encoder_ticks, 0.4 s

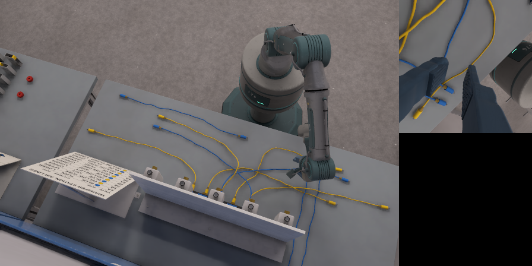R joints -42 36 84 -1 84 -95, 423 341 103, -28 -28 -92, -62 -68 40, 26. Torso joints 50. Base. Camera 946 328 1437, -27 -26 -93, -60 80 -5
1575,2455,2999,2035,3002,962,26,50,0,0,2048

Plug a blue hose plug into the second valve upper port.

1495,2442,3028,1983,2966,847,26,50,0,0,2048
